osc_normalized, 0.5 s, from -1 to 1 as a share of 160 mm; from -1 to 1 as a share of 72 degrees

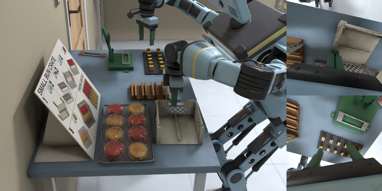R 458 -279 148, 0 0 -100, 36 -93 0, 75. L 467 175 72, 0 0 -100, 24 97 0, 3. Base. Camera 858 1221 756, -21 -83 -51, -97 24 1

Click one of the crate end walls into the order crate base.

[0.000, 0.000, 0.000, 0.000, 0.000, 0.000, -0.36, 0.001, -0.001, 0.064, 0.000, 0.000, 0.000, 0.96, 0.000, 0.000, 0.000]
